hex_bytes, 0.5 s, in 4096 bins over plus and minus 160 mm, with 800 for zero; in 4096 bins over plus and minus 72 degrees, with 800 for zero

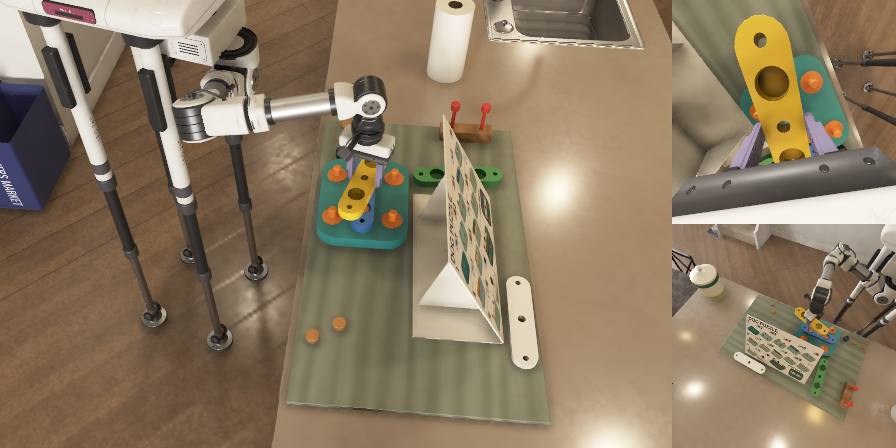R 74 1044 1039, 0 100 -1, -93 0 37, 54. Base. Camera 1226, 1 76 65, 100 -1 0

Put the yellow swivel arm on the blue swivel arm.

4FE8D486D8067FF64A9A9800800800
